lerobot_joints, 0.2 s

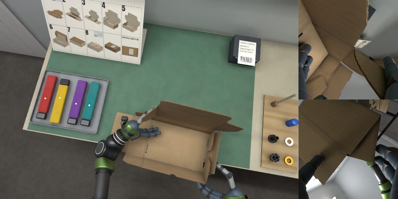R joints 12 -17 91 129 -49 99, 496 -115 849, 57 80 -20, -68 31 -67, 96, tips 0 -57 146, 12 57 147, -12 56 147. L joints 9 15 54 131 -63 78, 668 117 843, 54 -81 -23, 50 9 86, 126, tips 0 75 146, 12 -74 147, -12 -74 147. Torso joints 604. Base. Camera 509 127 1760, 25 4 -97, 18 -98 1
{"right_j1.pos": 11.8, "right_j2.pos": -17.0, "right_j3.pos": 91.2, "right_j4.pos": 129.2, "right_j5.pos": -48.5, "right_j6.pos": 99.0, "right_grip.pos": 76, "right_thumb_x.pos": 0.0, "right_thumb_y.pos": -56.8, "right_thumb_z.pos": 145.6, "right_index_x.pos": 11.5, "right_index_y.pos": 56.8, "right_index_z.pos": 146.5, "right_middle_x.pos": -11.5, "right_middle_y.pos": 56.4, "right_middle_z.pos": 146.5, "left_j1.pos": 9.3, "left_j2.pos": 14.8, "left_j3.pos": 53.7, "left_j4.pos": 131.3, "left_j5.pos": -63.2, "left_j6.pos": 78.5, "left_grip.pos": 100, "left_thumb_x.pos": 0.0, "left_thumb_y.pos": 74.8, "left_thumb_z.pos": 145.7, "left_index_x.pos": 11.5, "left_index_y.pos": -73.8, "left_index_z.pos": 146.7, "left_middle_x.pos": -11.5, "left_middle_y.pos": -73.8, "left_middle_z.pos": 146.6, "t1.pos": 604.3, "forward.pos": 0.0, "left.pos": 0.0, "turn_left.pos": 0.0}

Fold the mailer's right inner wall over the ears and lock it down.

{"right_j1.pos": 10.4, "right_j2.pos": -14.9, "right_j3.pos": 92.9, "right_j4.pos": 122.5, "right_j5.pos": -44.4, "right_j6.pos": 105.0, "right_grip.pos": 77, "right_thumb_x.pos": 0.0, "right_thumb_y.pos": -57.0, "right_thumb_z.pos": 146.1, "right_index_x.pos": 11.5, "right_index_y.pos": 56.7, "right_index_z.pos": 146.6, "right_middle_x.pos": -11.5, "right_middle_y.pos": 56.7, "right_middle_z.pos": 146.5, "left_j1.pos": 9.3, "left_j2.pos": 14.9, "left_j3.pos": 53.3, "left_j4.pos": 131.4, "left_j5.pos": -63.6, "left_j6.pos": 77.8, "left_grip.pos": 100, "left_thumb_x.pos": 0.0, "left_thumb_y.pos": 75.1, "left_thumb_z.pos": 145.4, "left_index_x.pos": 11.5, "left_index_y.pos": -79.1, "left_index_z.pos": 144.0, "left_middle_x.pos": -11.5, "left_middle_y.pos": -73.9, "left_middle_z.pos": 146.6, "t1.pos": 604.2, "forward.pos": -0.2, "left.pos": 0.0, "turn_left.pos": 0.0}
